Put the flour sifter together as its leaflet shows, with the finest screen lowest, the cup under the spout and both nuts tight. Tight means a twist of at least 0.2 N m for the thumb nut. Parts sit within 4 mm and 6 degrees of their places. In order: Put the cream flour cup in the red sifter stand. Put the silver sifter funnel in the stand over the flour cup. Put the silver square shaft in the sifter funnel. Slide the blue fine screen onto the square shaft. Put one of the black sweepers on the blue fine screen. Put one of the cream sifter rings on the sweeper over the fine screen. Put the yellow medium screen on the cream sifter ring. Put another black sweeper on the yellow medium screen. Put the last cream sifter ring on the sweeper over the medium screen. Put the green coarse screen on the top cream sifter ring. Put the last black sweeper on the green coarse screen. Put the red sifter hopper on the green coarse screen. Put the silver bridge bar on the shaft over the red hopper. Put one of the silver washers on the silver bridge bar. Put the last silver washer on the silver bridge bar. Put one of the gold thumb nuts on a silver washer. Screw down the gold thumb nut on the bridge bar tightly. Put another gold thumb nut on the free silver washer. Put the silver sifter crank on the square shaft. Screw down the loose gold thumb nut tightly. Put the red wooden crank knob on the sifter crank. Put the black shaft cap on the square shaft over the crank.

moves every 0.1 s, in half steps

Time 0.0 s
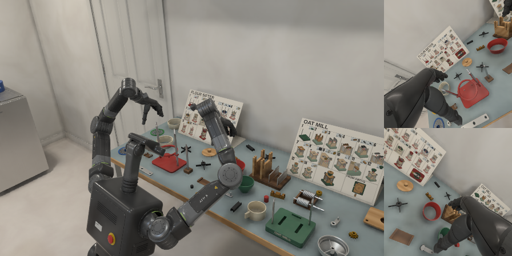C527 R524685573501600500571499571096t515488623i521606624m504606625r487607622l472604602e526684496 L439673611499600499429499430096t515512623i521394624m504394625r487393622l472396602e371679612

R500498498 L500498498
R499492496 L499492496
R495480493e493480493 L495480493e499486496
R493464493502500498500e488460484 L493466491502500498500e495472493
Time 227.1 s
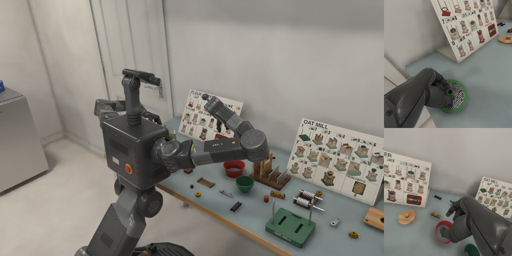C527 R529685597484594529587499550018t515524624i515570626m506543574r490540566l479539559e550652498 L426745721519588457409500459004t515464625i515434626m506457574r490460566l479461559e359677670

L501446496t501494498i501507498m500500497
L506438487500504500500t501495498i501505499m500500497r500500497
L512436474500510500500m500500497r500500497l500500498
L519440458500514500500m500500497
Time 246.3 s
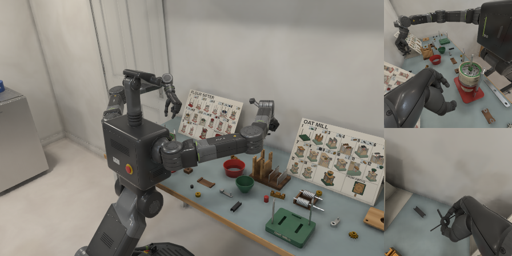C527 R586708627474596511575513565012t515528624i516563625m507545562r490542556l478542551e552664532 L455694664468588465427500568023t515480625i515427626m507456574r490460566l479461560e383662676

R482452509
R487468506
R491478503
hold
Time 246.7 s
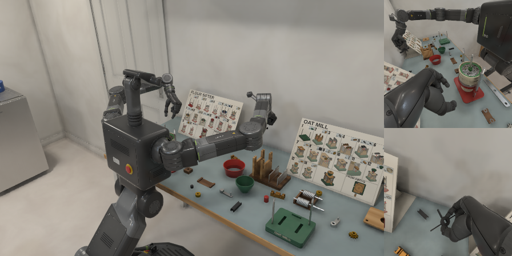C527 R583701629474596511575513565012t515528624i516563625m507545562r490542556l478542551e551661533 L455694664468588465427500568023t515480625i515427626m507456574r490460566l479461560e383662676

hold
hold
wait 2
L500498500
L502498502 B498500500
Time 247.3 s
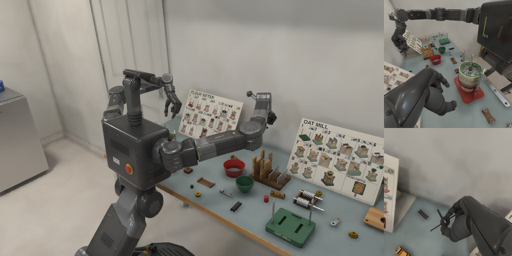C527 R583701629474596511575513565012t515528624i516563625m507545562r490542556l478542551e551660533 L456694664468588465426500568023t515480625i515427626m507456574r490460566l479461560e383662676

L506498503 B496500500
L507498505 B493500500
L511496508 B491500500
L512496512 B490500500
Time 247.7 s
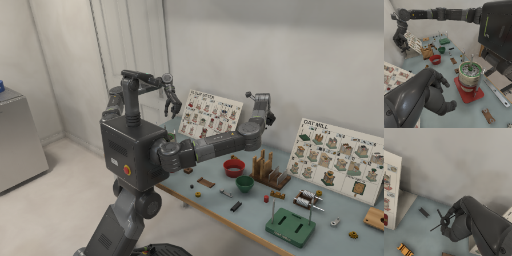C527 R580701627474596511575513565012t515528624i516563625m507545562r490542556l478542551e550660531 L455694664468588465426501568023t515480625i515427626m507456574r490460566l479461560e383662674

R498496498 L516498515 B488500500
L520500517 B487500500
Rt502510498i501491498r500501499 L521498520 B486500500
L521498520 B485500500
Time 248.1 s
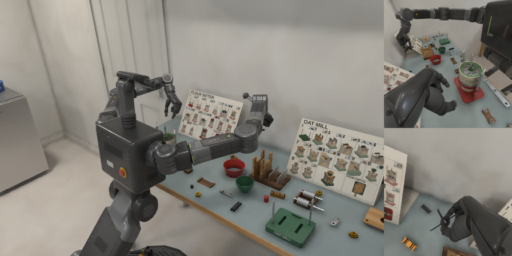C527 R576700623474596511575513565011t515528624i515564625m507545562r490542556l478542551e546660527 L456694664468588465426501568023t515480625i515427626m507456574r490460566l479461560e385662671

L521498520 B484500500
L521498520 B484500500
L521498520 B485500500
L521498520 B485500500
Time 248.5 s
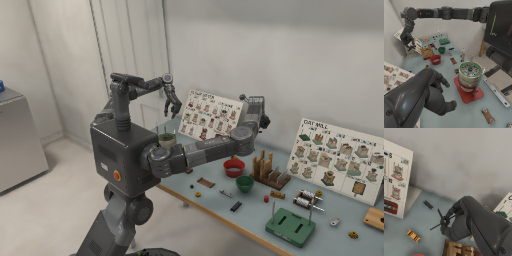C527 R572700618474596511575513565011t516528624i515564625m507545562r490543556l478542550e541660522 L455694664468588465426501568023t515480625i515427626m507456574r490460566l479461560e387662666

L521498520e535492495 B486500500
Re499496504 L518498517 B487500500
L516498515 B488500500
L514496512 B489500500
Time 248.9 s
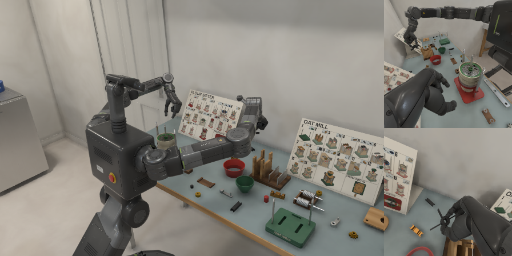C527 R568700614474596511575512565011t516528624i515564625m507545562r490543556l478542550e537659518 L455694664468588465427501568023t515480625i515427626m507456574r490460566l479461560e390660661

L509502507 B492500500
L507498507 B494500500
L507498505 B496500500
Rt500509498i502489497
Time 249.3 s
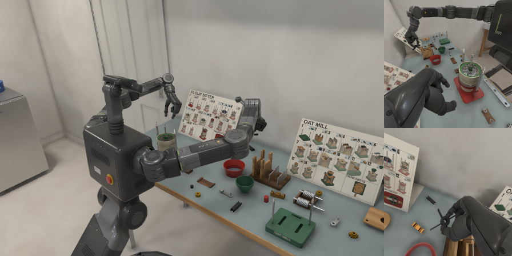C527 R566701612474596511575513565011t516528624i515564625m507545562r490543556l478542550e535660516 L455694664468588465426500568023t515480625i515427626m507456574r490460566l479461560e392661658

hold
hold
R488494500
R473490502
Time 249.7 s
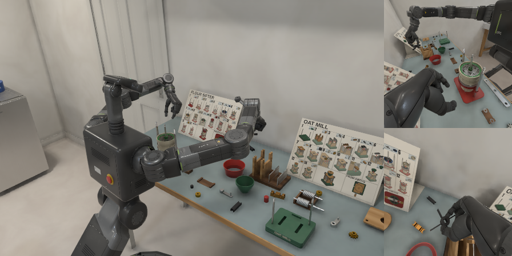C527 R565700612474596511575513565011t516528624i516564625m507545562r490543556l478542550e535660516 L456694664468588465427500568023t515480625i515427626m507456574r490460566l479461560e392661658

R457484505
R444478507
R429474511
R421472512
